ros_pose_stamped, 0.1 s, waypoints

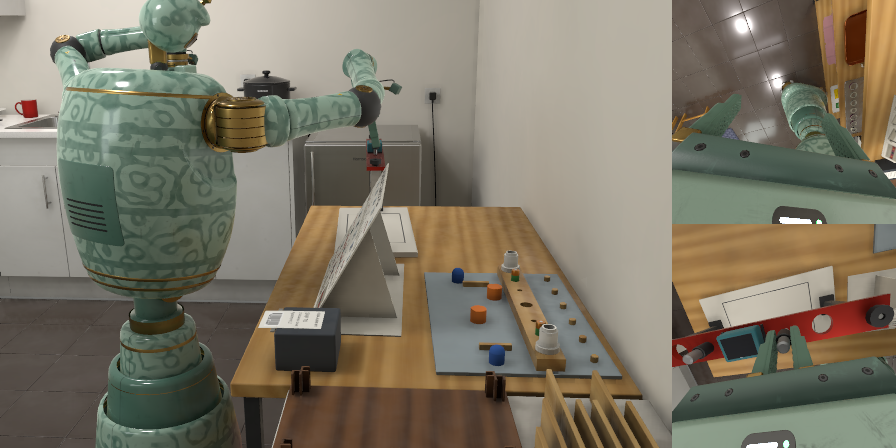R 623 -217 282, 11 -17 -98, -84 -54 0, 18. L 394 295 369, 0 0 -100, 0 -100 0, 110. Base. Camera -984 -1210 609, 78 55 -28, 57 -82 -2
right_pose: {position: {x: 0.6231, y: -0.2168, z: 0.2816}, orientation: {x: 0.874, y: -0.475, z: 0.090, w: 0.048}}
right_gripper: {position: 0.0184}
left_pose: {position: {x: 0.3941, y: 0.2951, z: 0.3688}, orientation: {x: 1.000, y: 0.000, z: 0.000, w: 0.002}}
left_gripper: {position: 0.1100}
base: {forward: 0.0000, left: 0.0000, turn_left: 0.000}

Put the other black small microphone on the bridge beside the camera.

right_pose: {position: {x: 0.6231, y: -0.2168, z: 0.2696}, orientation: {x: 0.874, y: -0.475, z: 0.090, w: 0.048}}
right_gripper: {position: 0.0004}
left_pose: {position: {x: 0.3935, y: 0.2955, z: 0.3692}, orientation: {x: 1.000, y: 0.000, z: 0.000, w: 0.000}}
base: {forward: -0.0003, left: -0.0002, turn_left: 0.000}
